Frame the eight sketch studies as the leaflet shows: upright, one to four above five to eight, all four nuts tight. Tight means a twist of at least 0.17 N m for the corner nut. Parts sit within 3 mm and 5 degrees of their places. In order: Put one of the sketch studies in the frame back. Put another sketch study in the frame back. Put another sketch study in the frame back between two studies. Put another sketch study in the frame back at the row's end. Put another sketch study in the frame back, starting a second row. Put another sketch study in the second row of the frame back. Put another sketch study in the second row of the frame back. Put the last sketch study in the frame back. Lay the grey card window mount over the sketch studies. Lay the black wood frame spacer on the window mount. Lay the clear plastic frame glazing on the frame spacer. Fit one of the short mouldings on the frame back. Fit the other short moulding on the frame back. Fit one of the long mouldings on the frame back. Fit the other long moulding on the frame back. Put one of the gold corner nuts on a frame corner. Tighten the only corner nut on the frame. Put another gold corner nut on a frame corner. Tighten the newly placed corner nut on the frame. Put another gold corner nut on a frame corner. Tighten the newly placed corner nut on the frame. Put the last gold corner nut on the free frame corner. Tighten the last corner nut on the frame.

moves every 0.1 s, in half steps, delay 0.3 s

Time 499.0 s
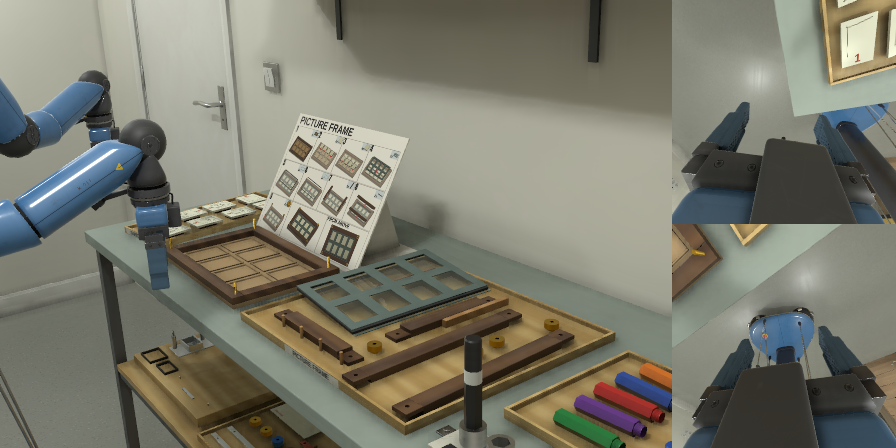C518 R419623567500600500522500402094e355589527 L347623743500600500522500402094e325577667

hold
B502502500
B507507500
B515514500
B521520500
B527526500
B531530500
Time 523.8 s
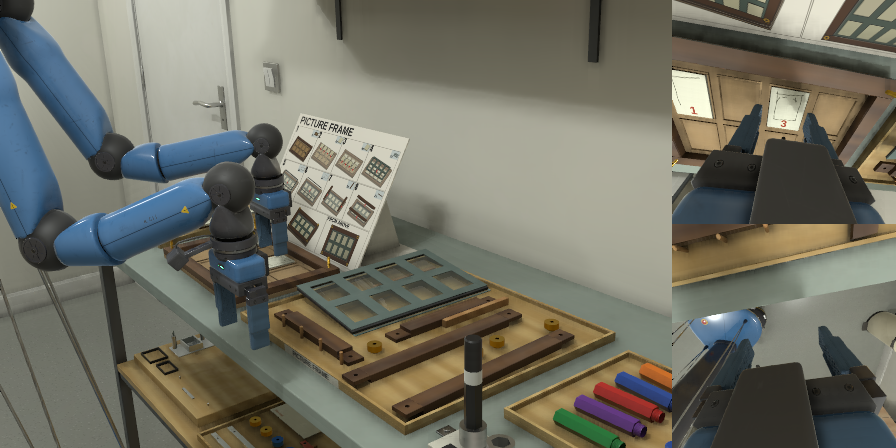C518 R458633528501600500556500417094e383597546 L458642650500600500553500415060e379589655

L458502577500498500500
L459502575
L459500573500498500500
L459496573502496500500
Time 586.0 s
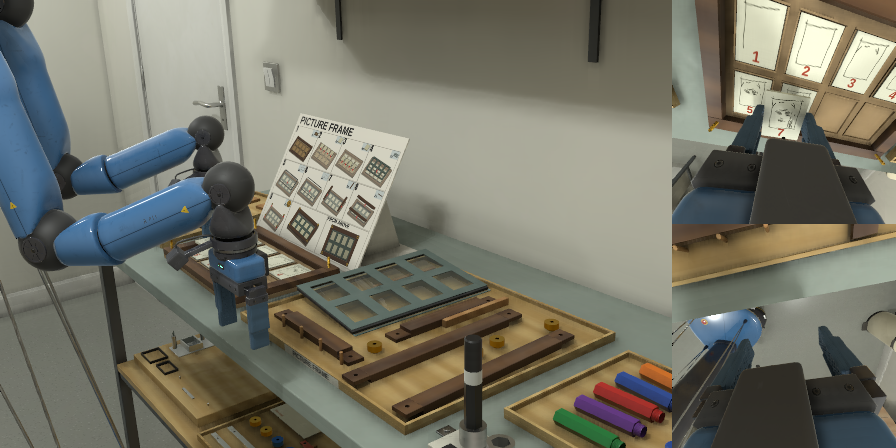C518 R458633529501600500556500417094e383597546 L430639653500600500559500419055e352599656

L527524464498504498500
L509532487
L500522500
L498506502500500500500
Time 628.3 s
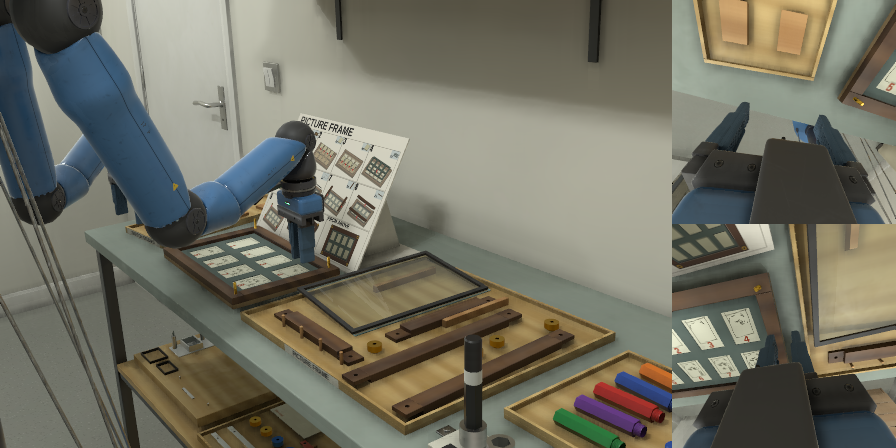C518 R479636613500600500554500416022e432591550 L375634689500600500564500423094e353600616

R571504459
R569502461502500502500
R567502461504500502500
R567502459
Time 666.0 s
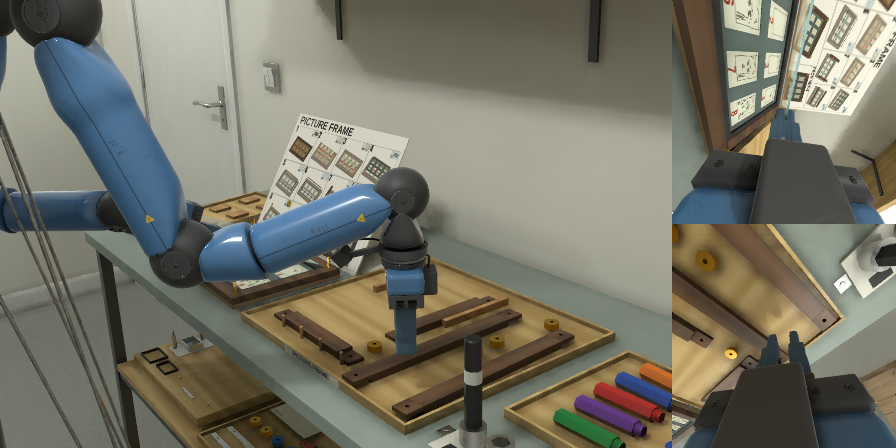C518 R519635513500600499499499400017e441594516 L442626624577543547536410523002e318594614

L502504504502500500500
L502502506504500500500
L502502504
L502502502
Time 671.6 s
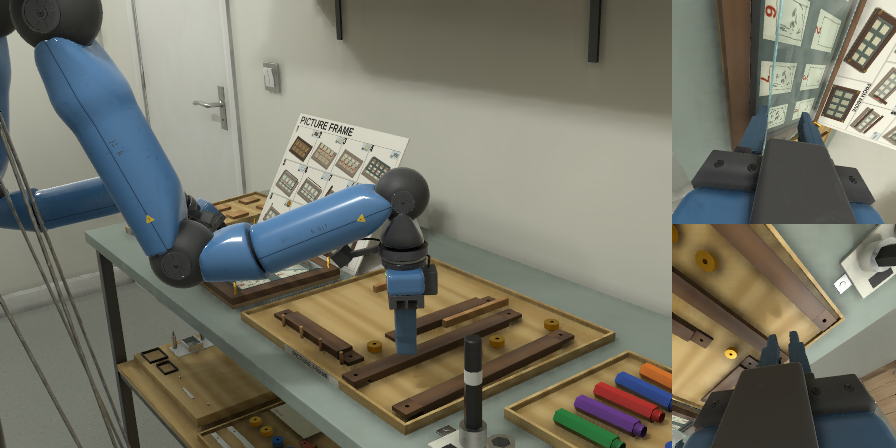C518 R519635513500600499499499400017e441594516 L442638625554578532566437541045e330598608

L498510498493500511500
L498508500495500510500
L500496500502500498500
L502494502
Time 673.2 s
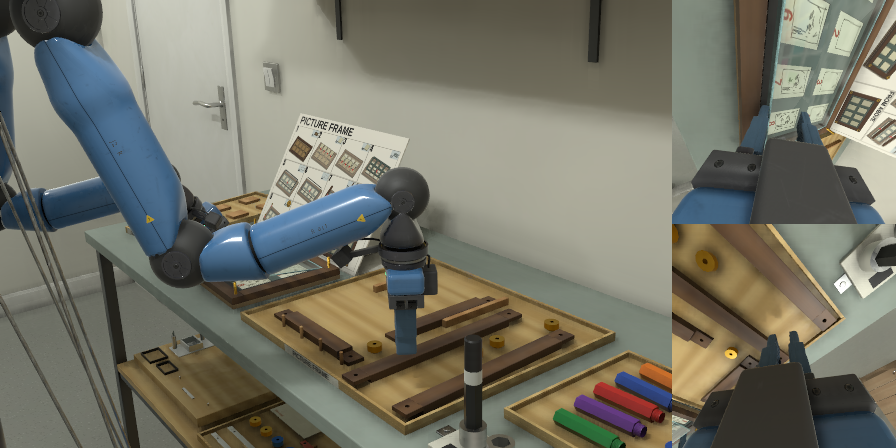C518 R519635513500600499499499400017e441594516 L441641624546585527572447545042e334599607

L494500496
L494500496
L494500496
L494500498
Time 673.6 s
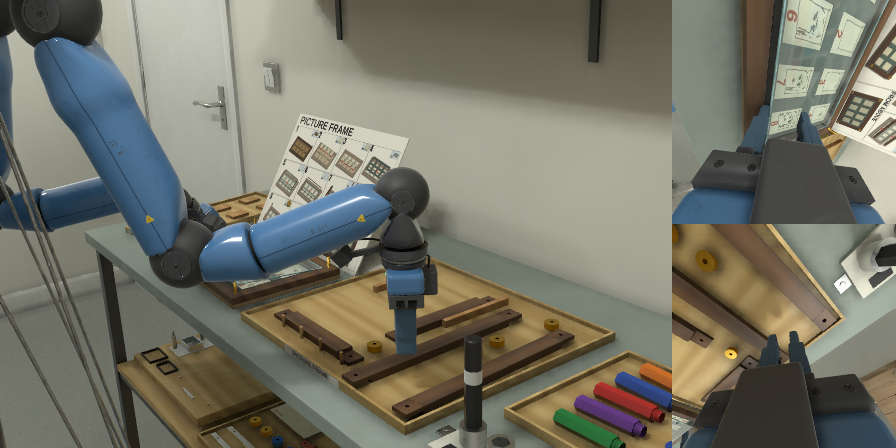C518 R519635513500600499499499400017e441594516 L439642623546585527572447545042e333599607

L496498498
L496498496
L496500496
L496500498
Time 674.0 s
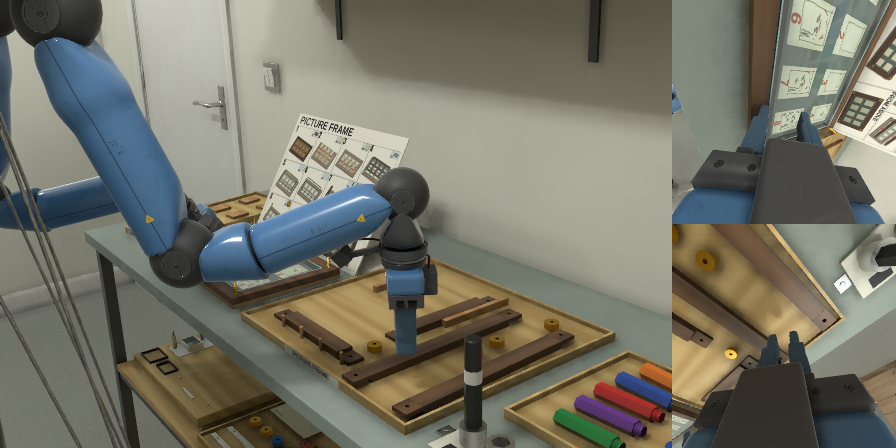C518 R519635513500600499499499400017e441594516 L438642623546585527572447545042e332598607

L494500496
L494498496
L494496496
hold
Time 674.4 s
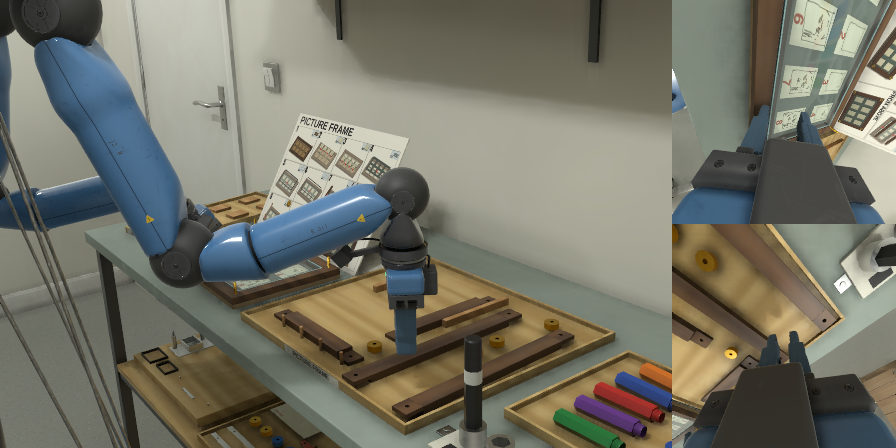C518 R519635513500600499499499400017e441594516 L437642622546585527572447545042e331598608

hold
hold
L509486489498500504505
L520470476496500506500
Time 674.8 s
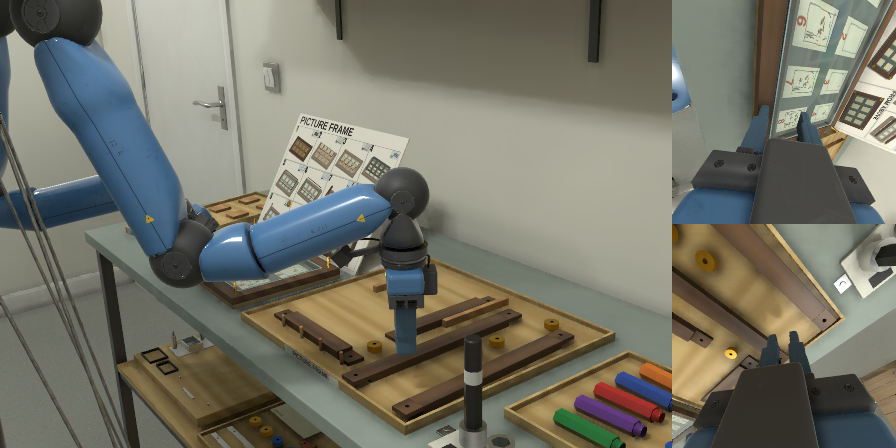C518 R519635513500600499499499400017e441594516 L436641621546585527572447545042e330598608

L531458462495500508500
L540454449493498511500
L550470438493498513505
L553490434491500513497
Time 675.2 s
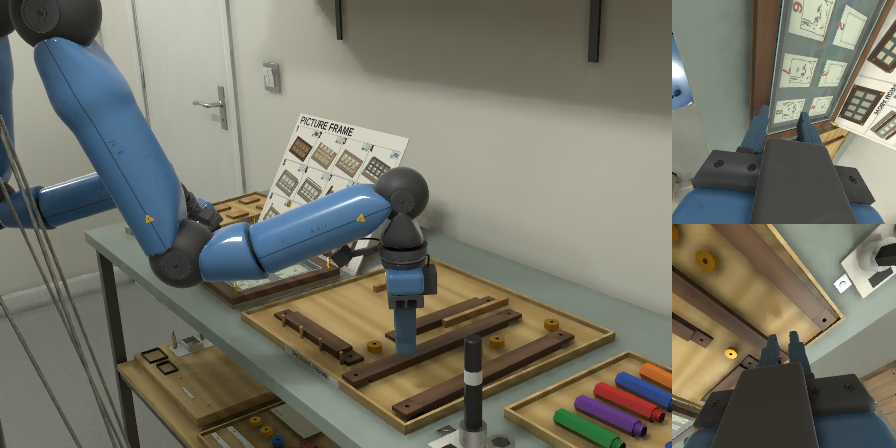C518 R519635513500600499499499400017e441594516 L439637618543587526574450546042e334599608

L551502434489500515500
L551504434489498515500
L553504432491498515500
L553504430491500515500
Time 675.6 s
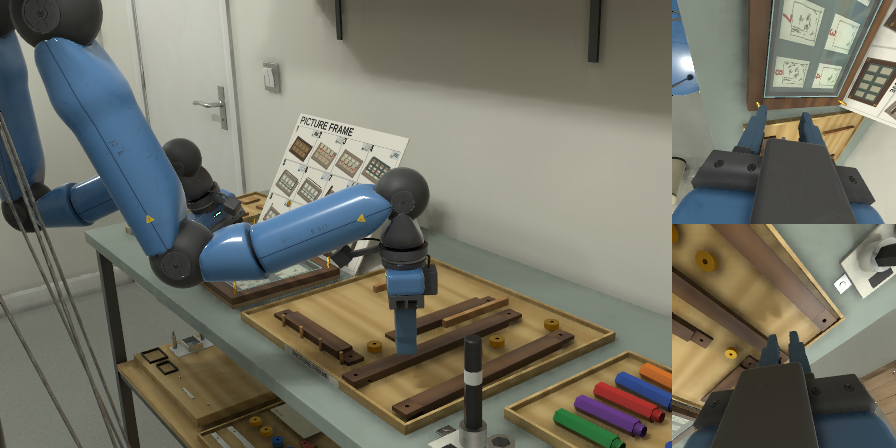C518 R519635513500600499499499400017e441594516 L450632604534592521578460549047e352600607

L553504432489500513500
L551504432489500513500
L553504434491500513500
L555502432491500513500
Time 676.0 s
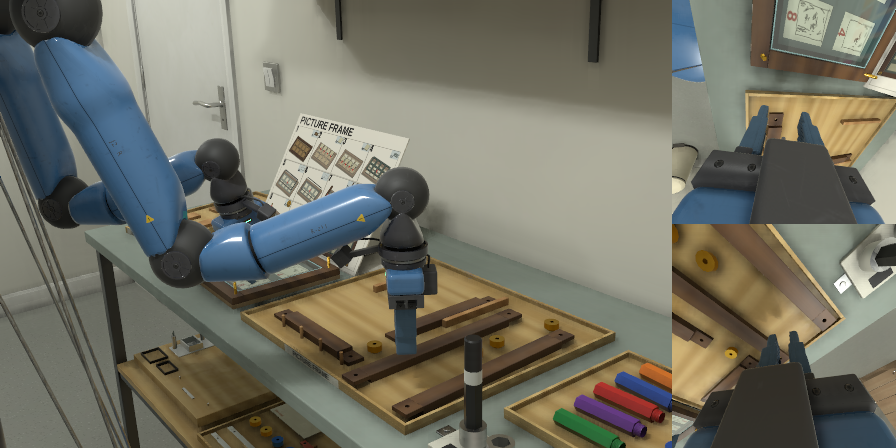C518 R519635513500600499499499400017e441594516 L462633588523596515581473552044e371597601

L557502432489500515500
L557502430489500515500
L555500432491498513500
L551504436491498511500
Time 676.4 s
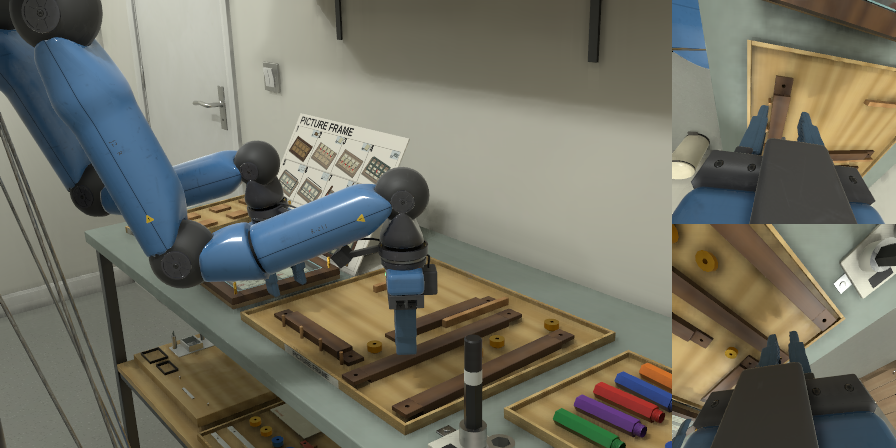C518 R519635513500600499499499400017e441594516 L474634573512599508583485554044e389590594

L538530451493500509500
L526554470494500506500
L511554485
L502540496
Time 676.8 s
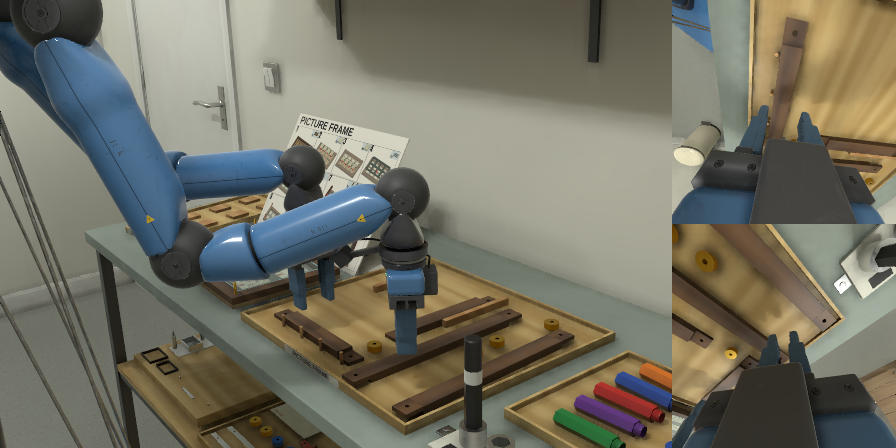C518 R519635513500600499499499400017e441594516 L485636558502600502583498555044e407576586

L498522500
L500506502
hold
hold
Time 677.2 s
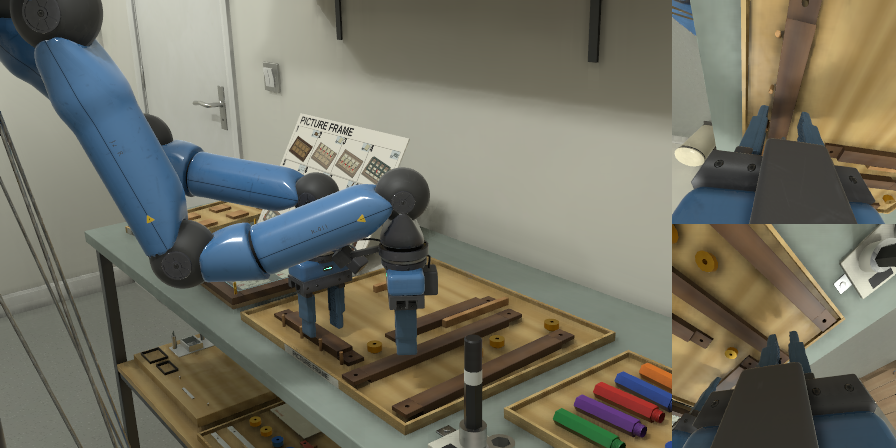C518 R519635513500600499499499400017e441594516 L487646555499600500583501555044e415567583

L500500500
L500504500
L500508498
L500510498
L500510500
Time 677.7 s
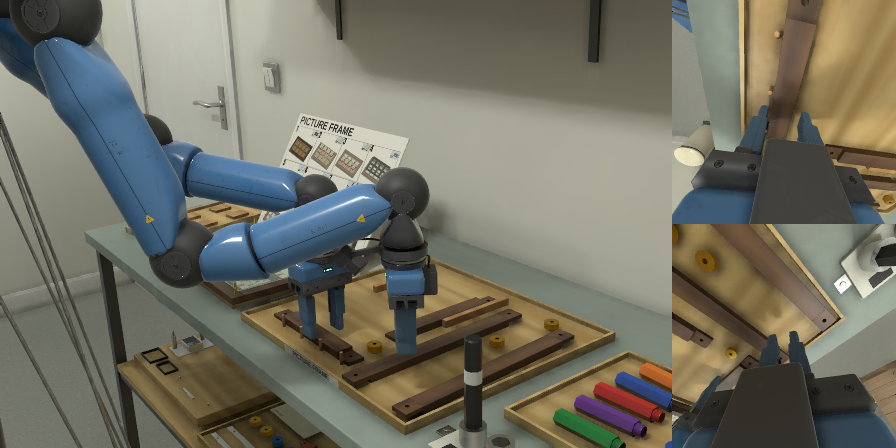C518 R519635513500600499499499400017e441594516 L487647555500600500583500555044e415568583

L498510500
L500508500
L500506500
hold
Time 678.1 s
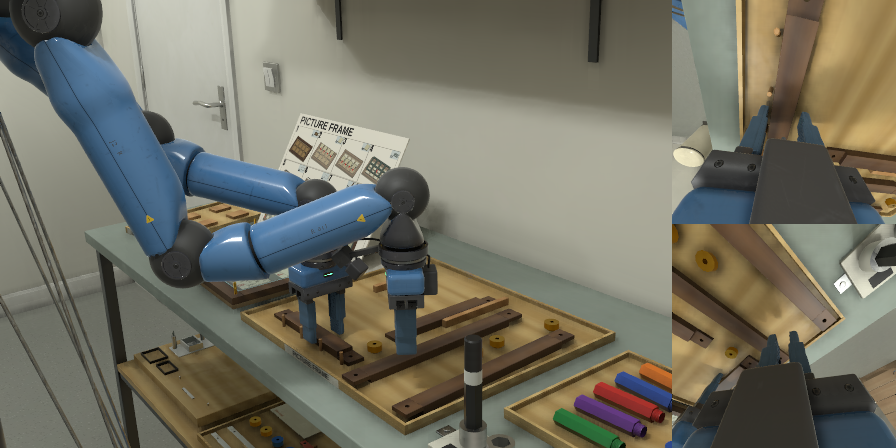C518 R519635513500600499499499400017e441594516 L487649555500600500583500555044e416566582

hold
L500498500500500500460
L500498500500500500460
L500500500500500500460
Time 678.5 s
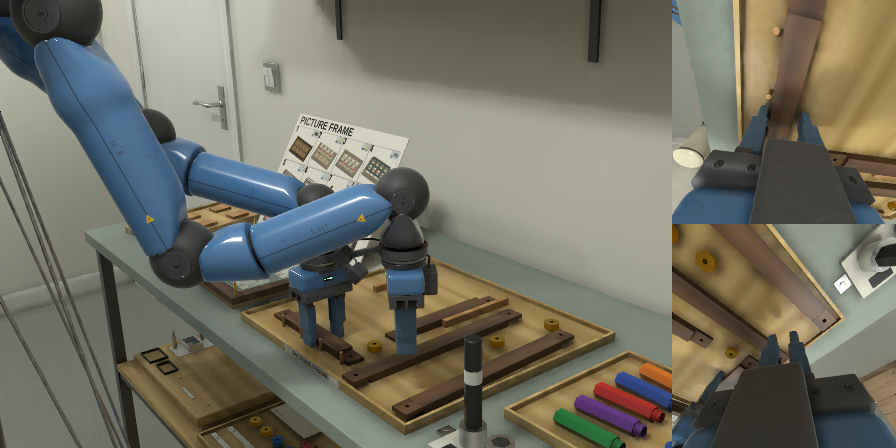C518 R519635513500600499499499400017e441594516 L487650555500600500583500555044e417565582

L500500500500500500463
hold
hold
hold
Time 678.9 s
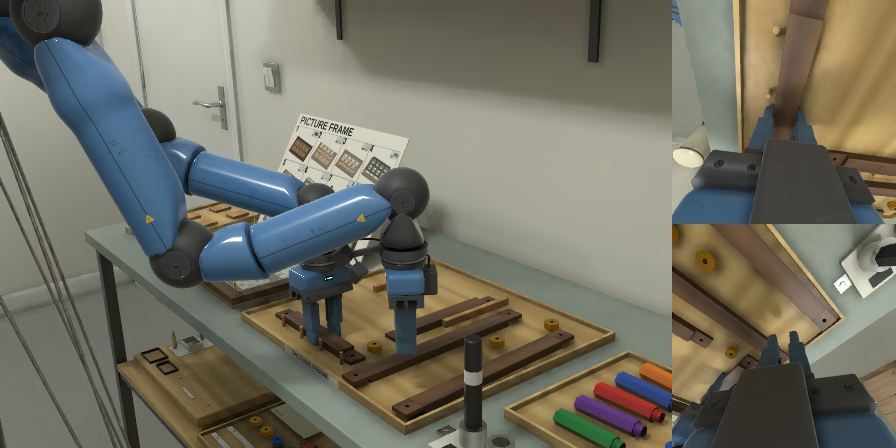C518 R519635513500600499499499400017e441594516 L488650555500600500583500555031e417565582

hold
L498480500
L496458500
L494438504
L493426515500502500500
L481442536500512500500
L466470557500522502500
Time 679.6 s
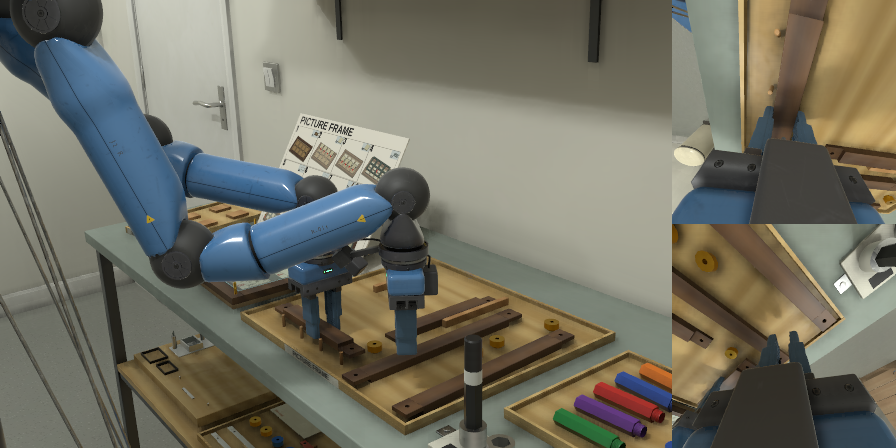C518 R519635513500600499499499400017e441594516 L487646555500600500583500555030e414568583

L461490571500526502500
L460500577500528502500
L458506577500528502500
L457504575502528500500
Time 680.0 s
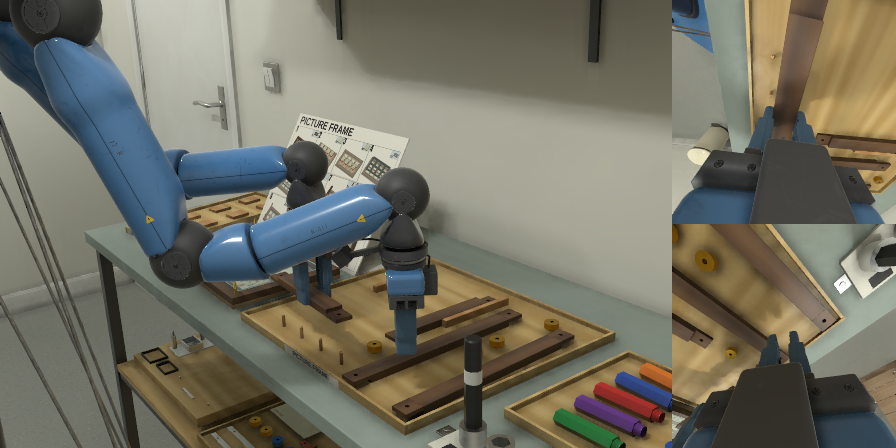C518 R519635513500600500499500400017e441594516 L483634563500600499588500548030e407577588

L457502575502528500500
L458500577500526502500
L459498575500526502500
L459500573500528500500
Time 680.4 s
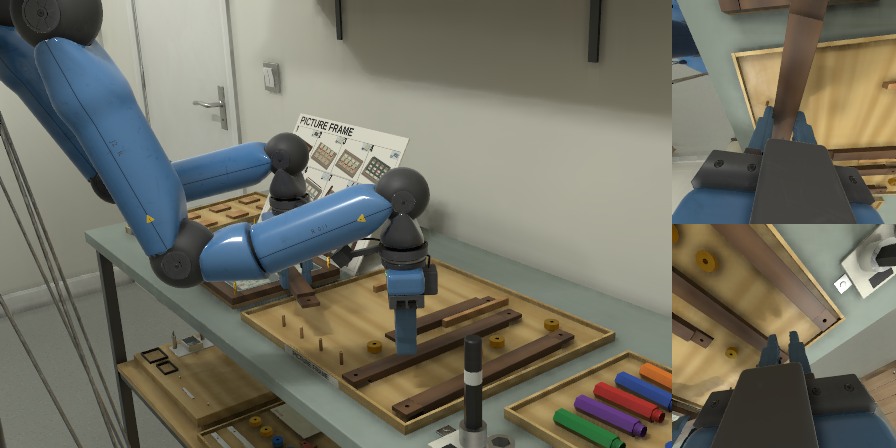C518 R519635514500600499499499400017e441594516 L474634580500600499596500528030e397586597

L459502573502528500500
R500500504500498500527 L457504573502526500500
R503498520500494500500 L455502576500526500500
R507498540500488500500 L455498576500526500500
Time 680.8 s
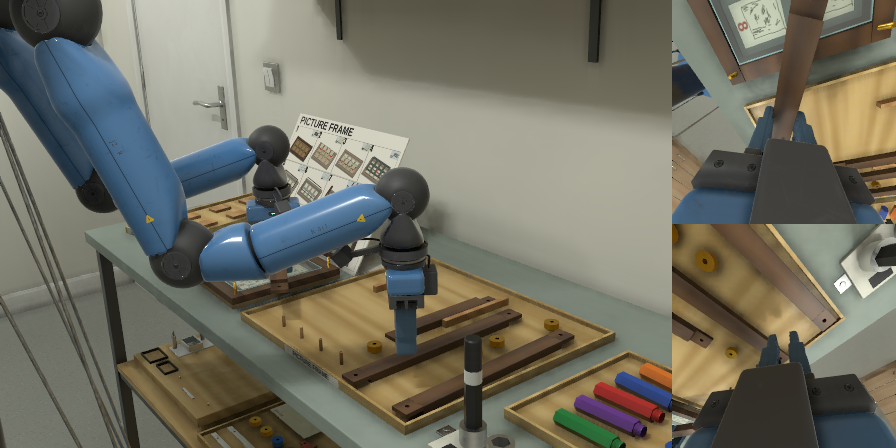C518 R519635513500600500499500400017e441594516 L465634597500600499600500507030e387592604

R512500559500480500500 L457498575502526502500
R517500571500476500500 L457500575502528502500
R520500575500474500500 L461500573500528500500
R518500575500474500500 L461498571500526500500
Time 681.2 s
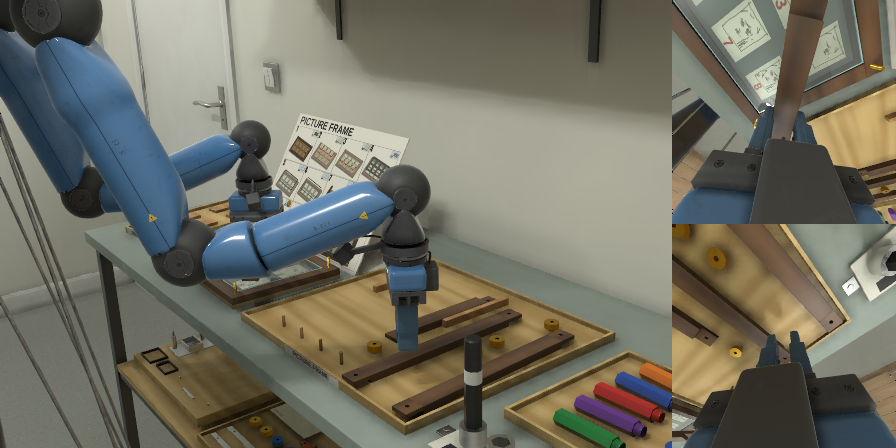C518 R520635518500600500504500400027e442594518 L456634613501600499599499486030e378595609

R518500575502474500500 L461498571502526500500
R516502575502474500500 L459502573502528500500
R518502575500474498500 L457502573500528500500
R518502575500474498500 L457502569500526502500
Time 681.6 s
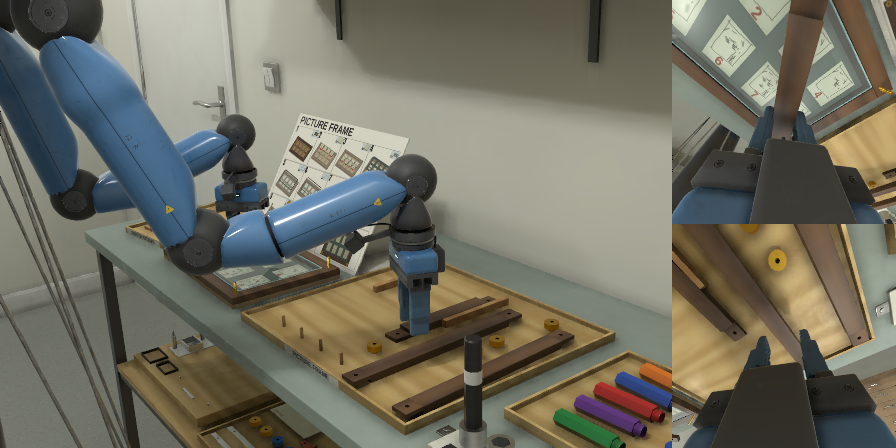C518 R524635534500600499523499403044e447592523 L447634630500600499594499466030e372597613

R518504575502474500500 L457504571502526502500
R517508571502474500500 L455504576502528500500
R512530553500480500500 L455500576500528500500
R506550532500488500500 L457498575500526500500
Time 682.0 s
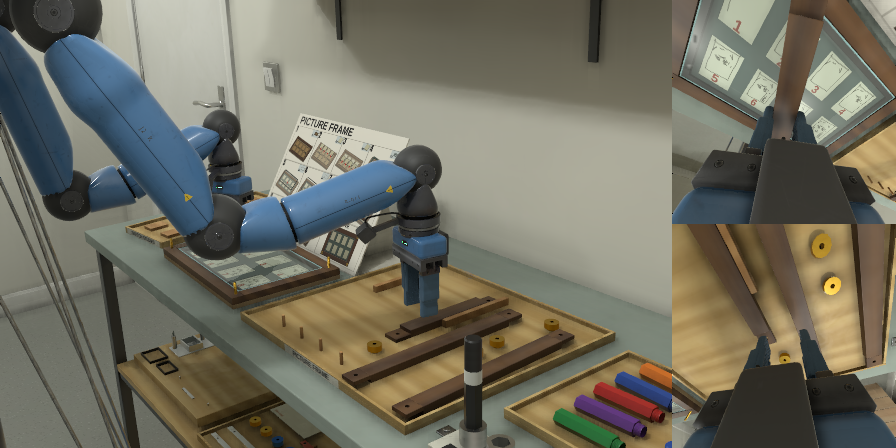C518 R528636551500600499542499409044e452589530 L438634646500600499585499447030e368598615

R503548514 L459498575502526500500
R500536502 L459498573502528500500
R500518498 L463504571502528500500
L469514564502526500500
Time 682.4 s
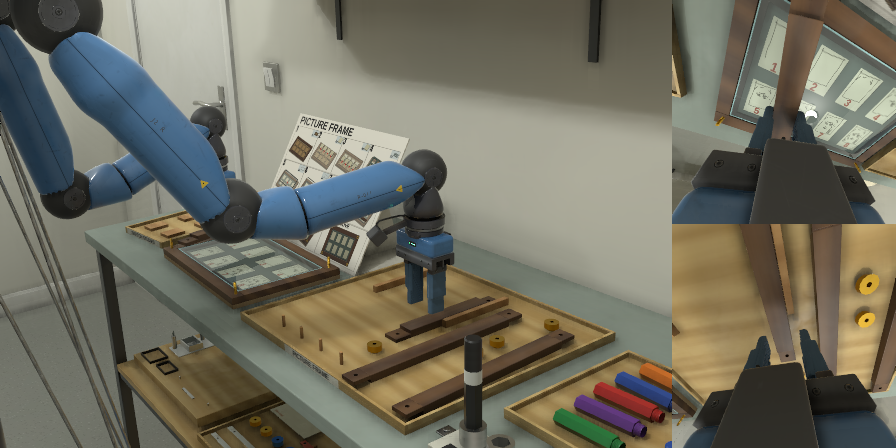C518 R531642563500600499556499417044e457585535 L428635664500600498571499430030e366598619

R500500500 L479522542502516500500
L489528517
L496518502
L500504498
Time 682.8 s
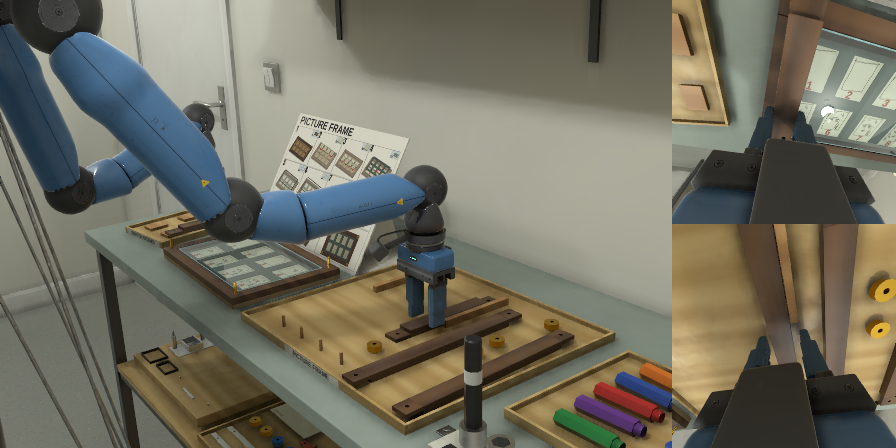C518 R531647563500600499556500417044e457585535 L420636679501600499555499417030e366597624

hold
hold
hold
hold
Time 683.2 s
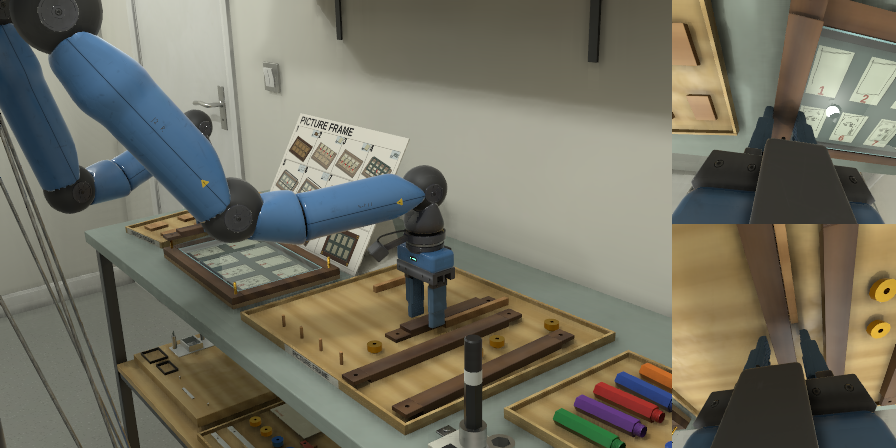C518 R531647563500600500556500417044e457585535 L419640682500600500553500415030e366597624

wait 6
L498502498
L498502496
L498502496
hold
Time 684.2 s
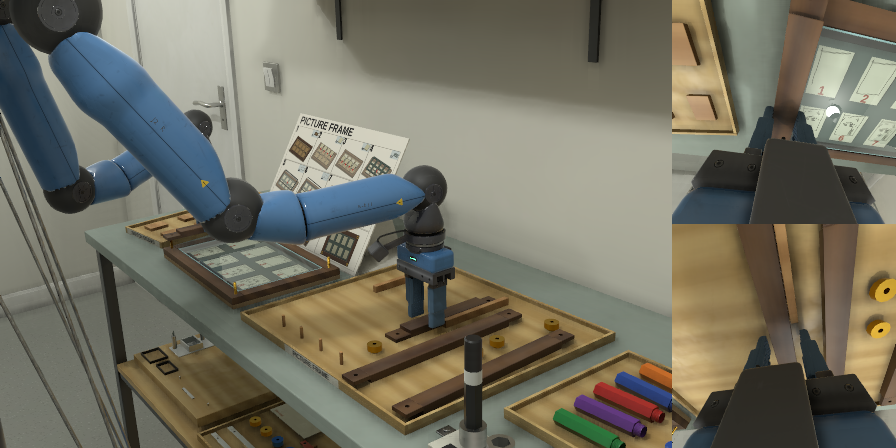C518 R531647563500600500556500417044e457585535 L419640682500600500553500415030e366597624

L498502498
hold
hold
hold
hold
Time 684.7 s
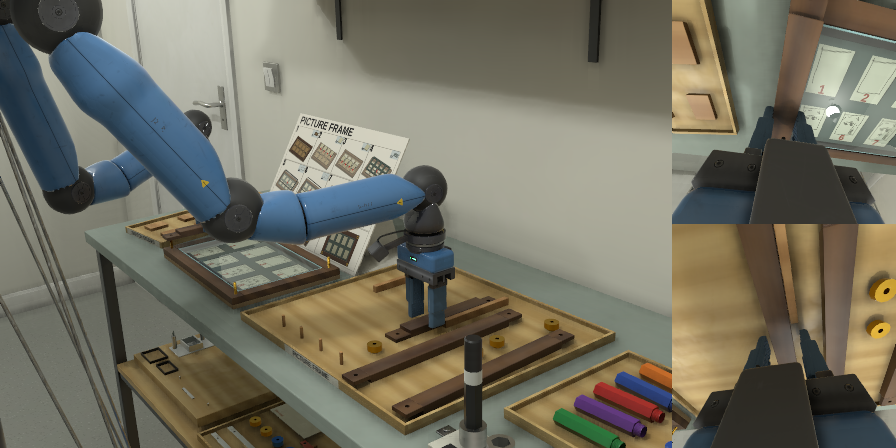C518 R531647563500600500556500417044e457585535 L418640682500600500553500415030e365597624

L500500498
L498504498
L498506500
L500506502
L500506500
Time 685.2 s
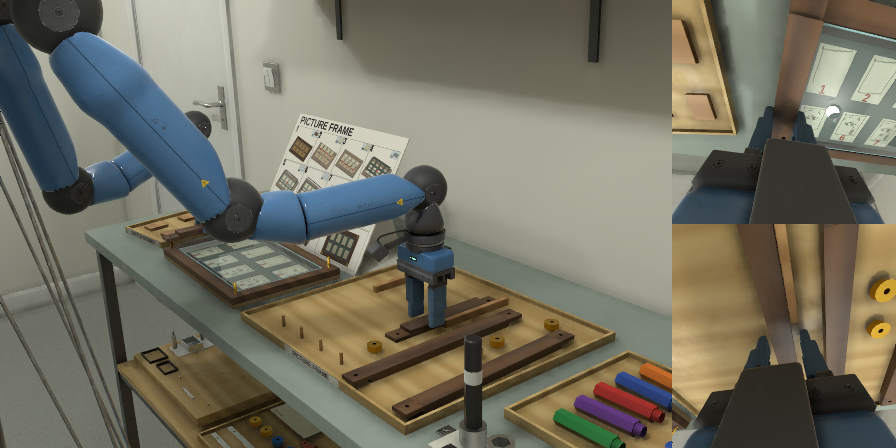C518 R531647564500600500556499417044e457585535 L418640681500600500553499415030e365597624

L500506500
L500506498
L500506498
L498508500
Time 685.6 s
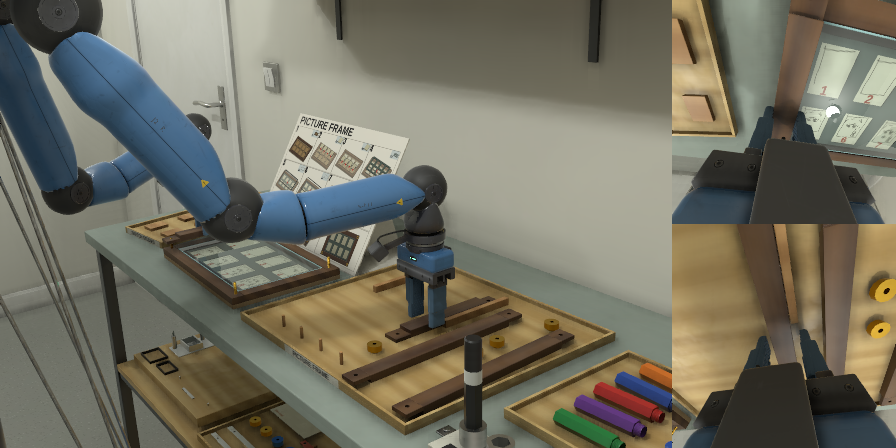C518 R531647564500600500556500417044e457585535 L418642681500600500553499416030e365597624

L498508502
L500506500
L500504500
L500506500
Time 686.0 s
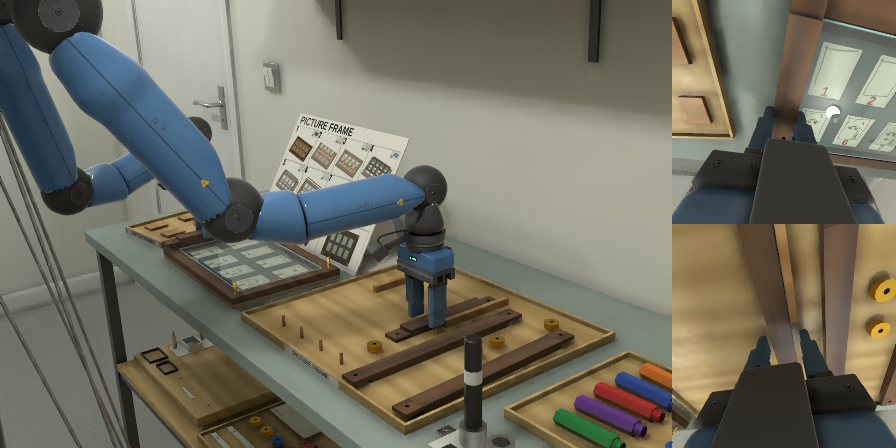C518 R531647564500600500556500417044e457585535 L418644681500600500553500415030e364597623

L500506500
L502506500
hold
L500498500
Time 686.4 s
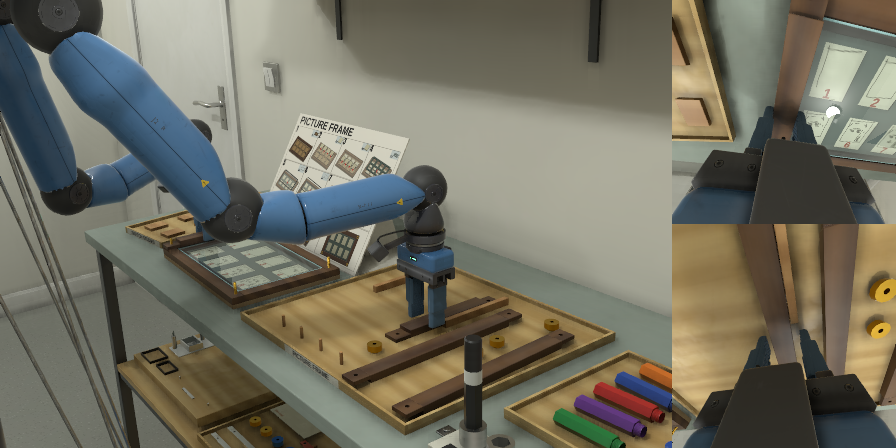C518 R531647564500600500556500417044e457585535 L418645682500600500553499415030e364597623

hold
hold
hold
hold
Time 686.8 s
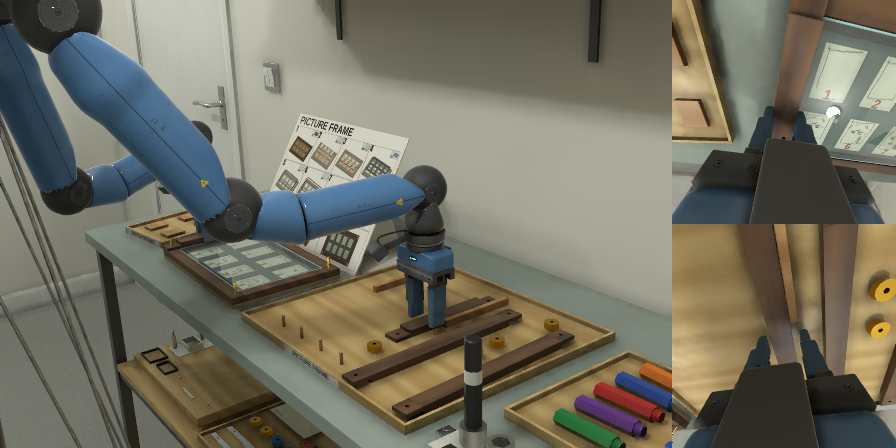C518 R531647563500600500556500417044e457585535 L418646681500600500553500415030e364597623

hold
L500500500500500500516
hold
hold
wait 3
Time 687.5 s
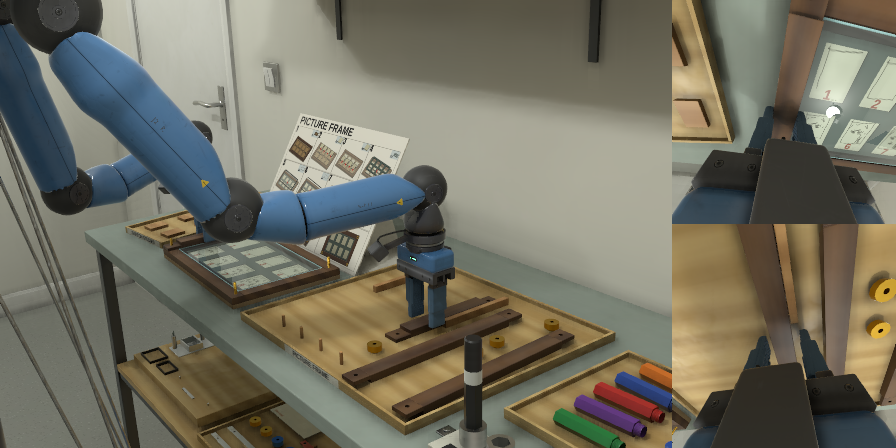C518 R531647564500600500556500417044e457585535 L418646682500600500553499416030e364597623

L500496500
L500478500
L498460500
L487446509502496498500
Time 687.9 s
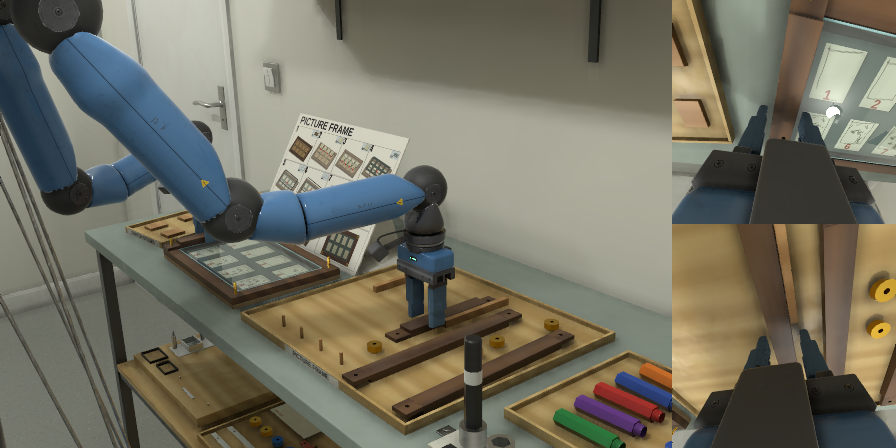C518 R531647564500600500556500417044e457585535 L418646682500600500553499416046e364597623

L472442522506492496500
L458454535511488491500
L447466546515484489500
L442470550515482487500
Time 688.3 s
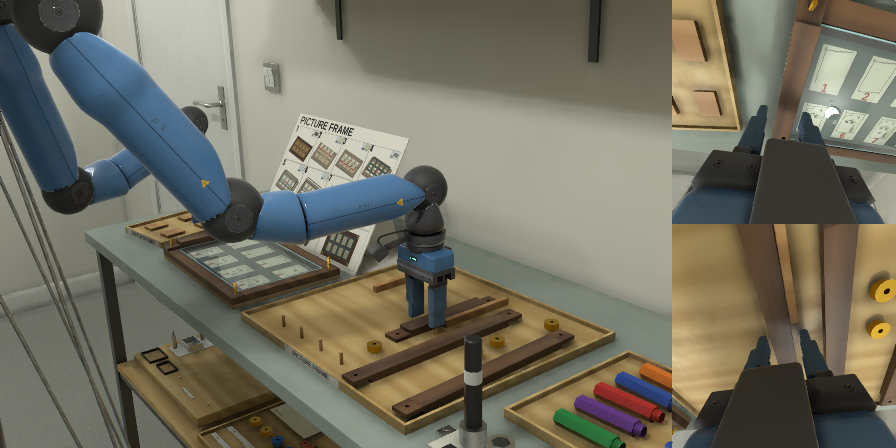C518 R532647564500600500556500417044e457585535 L416636683502600501555500417046e365597624

L440470551515482487500
L439470549515482489500
L439470545515482489500
L439472547515482489500
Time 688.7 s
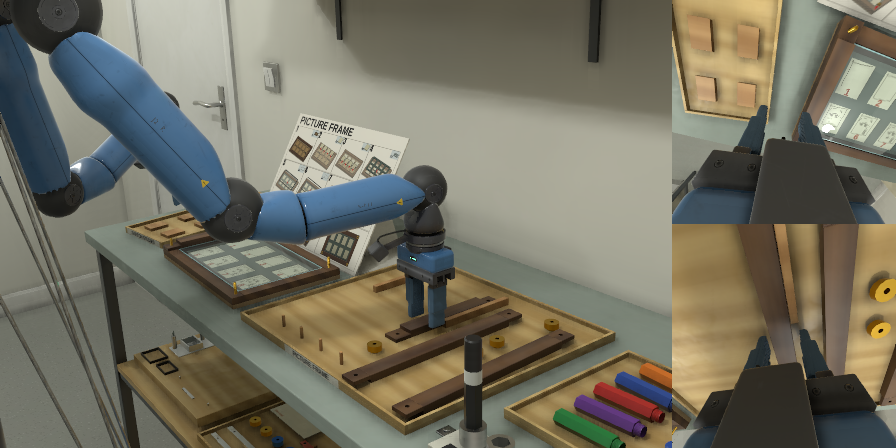C518 R531647564500600500556500417044e457585535 L405628694511599512565503424046e360598623

L440472551515482489500
L440470553517484487500
L440468553517484487500
L440468551515482489500
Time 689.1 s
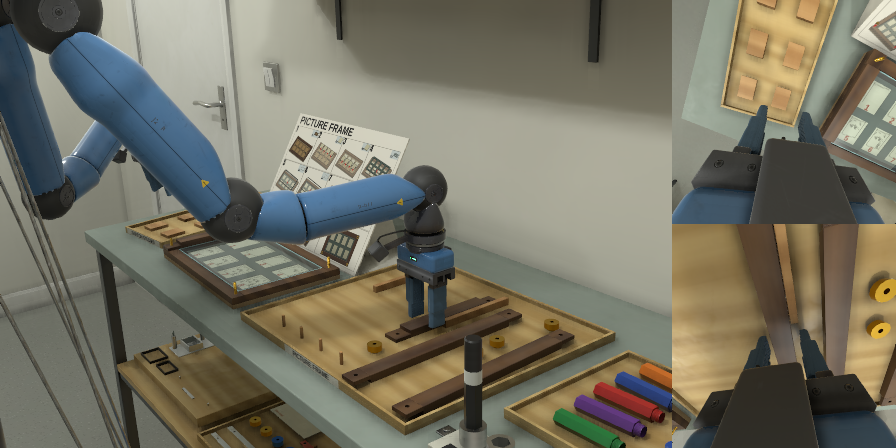C518 R531647563500600500556500417044e457585535 L391622704517595525575504434046e356599622

L440470553515482489500
L440472555517482487500
L442474550515482487500
L453480538511486491500
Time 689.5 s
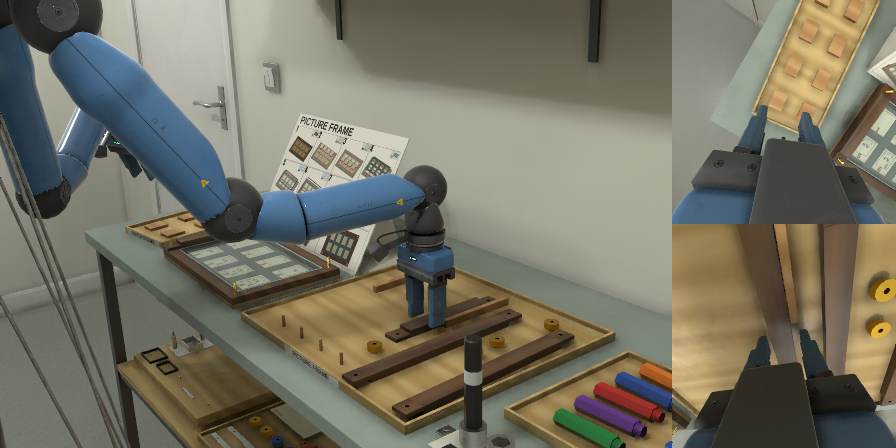C518 R531647564500600500556500417044e457585535 L378615716522589539584503445046e353599623

L468486524508492495500
L485492511504496498500
hold
hold
